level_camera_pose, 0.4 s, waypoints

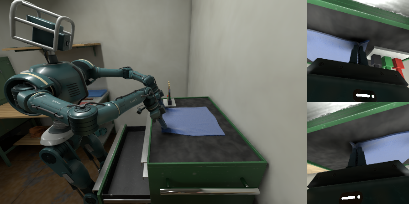R 38 422 628, 43 90 -1, 4 0 100, 4. L 47 422 860, 43 90 -1, 4 -1 100, 4. Base. Camera 1415, -2 40 91, 100 5 0
R510606407543590499504500600004 L512605465543590499504499600004 B500500500

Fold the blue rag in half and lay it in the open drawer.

R503586407546589500502500600005 L505586465547588499502499600006
